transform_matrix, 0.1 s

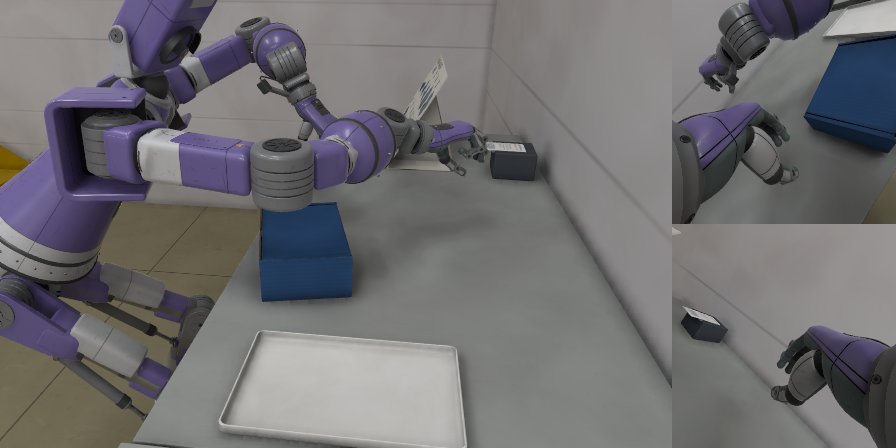R 765 -78 936, 60 15 -79, 77 19 61, 29, tips 15 25 124, 23 69 125, 6 69 126, -10 40 66. L 456 12 915, -9 7 -99, -79 60 11, 41, tips 15 -19 124, 23 -75 125, 6 -75 125, -10 -40 66. Base. Camera 342 -1147 1300, 12 90 -41, 99 -13 1
right matrix: -0.241 0.766 0.596 0.765 0.971 0.189 0.150 -0.078 0.002 0.615 -0.789 0.936; gripper: 0.029; thumb: 0.015 0.025 0.124; index: 0.023 0.069 0.125; middle: 0.006 0.069 0.126; ring: -0.010 0.040 0.066
left matrix: -0.603 -0.793 -0.087 0.456 -0.798 0.599 0.068 0.012 -0.002 0.110 -0.994 0.915; gripper: 0.041; thumb: 0.015 -0.019 0.124; index: 0.023 -0.075 0.125; middle: 0.006 -0.075 0.125; ring: -0.010 -0.040 0.066
base: 0.000 0.000 0.000

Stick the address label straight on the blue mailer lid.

right matrix: -0.241 0.765 0.598 0.764 0.971 0.188 0.150 -0.078 0.002 0.616 -0.787 0.937; index: 0.024 0.068 0.126; middle: 0.006 0.068 0.125; ring: -0.009 0.040 0.066
left matrix: -0.603 -0.793 -0.086 0.455 -0.798 0.599 0.068 0.011 -0.003 0.109 -0.994 0.916; gripper: 0.042
base: 0.028 0.033 0.041
